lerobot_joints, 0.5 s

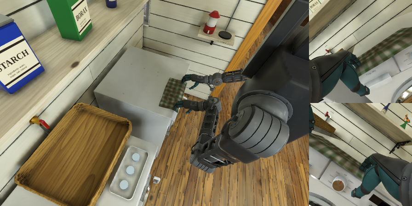R joints -40 43 -8 106 38 9 -7, 358 -313 -1, 48 16 -86, 82 26 51, 69, tips 15 2 125, 20 86 125, 4 88 125, -12 92 121. L joints 4 3 -81 89 -52 -96 97, 285 -80 8, 32 10 -94, -90 -28 -34, 77, tips 15 -1 124, 21 -93 125, 4 -93 125, -12 -93 122. Torso joints 503. Base. Camera 188 552 860, 26 -53 -80, -83 -54 9
{"right_j1.pos": -39.8, "right_j2.pos": 42.7, "right_j3.pos": -7.8, "right_j4.pos": 105.9, "right_j5.pos": 38.0, "right_j6.pos": 9.1, "right_j7.pos": -6.6, "right_grip.pos": 72, "right_thumb_x.pos": 15.3, "right_thumb_y.pos": 2.4, "right_thumb_z.pos": 124.6, "right_index_x.pos": 20.3, "right_index_y.pos": 86.0, "right_index_z.pos": 125.4, "right_middle_x.pos": 4.0, "right_middle_y.pos": 87.5, "right_middle_z.pos": 125.2, "right_ring_x.pos": -12.1, "right_ring_y.pos": 91.9, "right_ring_z.pos": 121.5, "left_j1.pos": 4.1, "left_j2.pos": 2.5, "left_j3.pos": -81.4, "left_j4.pos": 89.5, "left_j5.pos": -51.7, "left_j6.pos": -95.6, "left_j7.pos": 97.0, "left_grip.pos": 80, "left_thumb_x.pos": 15.0, "left_thumb_y.pos": -1.2, "left_thumb_z.pos": 124.0, "left_index_x.pos": 21.1, "left_index_y.pos": -93.1, "left_index_z.pos": 125.2, "left_middle_x.pos": 4.1, "left_middle_y.pos": -93.2, "left_middle_z.pos": 125.5, "left_ring_x.pos": -12.2, "left_ring_y.pos": -93.4, "left_ring_z.pos": 121.5, "t1.pos": 502.8, "forward.pos": 0.0, "left.pos": 0.0, "turn_left.pos": 0.0}

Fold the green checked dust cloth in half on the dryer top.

{"right_j1.pos": -34.4, "right_j2.pos": 32.5, "right_j3.pos": -5.5, "right_j4.pos": 105.3, "right_j5.pos": 36.0, "right_j6.pos": 1.0, "right_j7.pos": -10.4, "right_grip.pos": 76, "right_thumb_x.pos": 15.4, "right_thumb_y.pos": 2.5, "right_thumb_z.pos": 124.6, "right_index_x.pos": 21.3, "right_index_y.pos": 90.2, "right_index_z.pos": 125.5, "right_middle_x.pos": 4.0, "right_middle_y.pos": 90.7, "right_middle_z.pos": 125.2, "right_ring_x.pos": -12.0, "right_ring_y.pos": 91.9, "right_ring_z.pos": 121.5, "left_j1.pos": 9.0, "left_j2.pos": 4.4, "left_j3.pos": -84.0, "left_j4.pos": 84.2, "left_j5.pos": -56.6, "left_j6.pos": -91.8, "left_j7.pos": 101.2, "left_grip.pos": 78, "left_thumb_x.pos": 15.0, "left_thumb_y.pos": -1.5, "left_thumb_z.pos": 123.9, "left_index_x.pos": 21.1, "left_index_y.pos": -91.3, "left_index_z.pos": 125.3, "left_middle_x.pos": 4.0, "left_middle_y.pos": -92.4, "left_middle_z.pos": 125.5, "left_ring_x.pos": -12.2, "left_ring_y.pos": -92.4, "left_ring_z.pos": 121.5, "t1.pos": 501.9, "forward.pos": 0.2, "left.pos": 0.0, "turn_left.pos": 0.0}
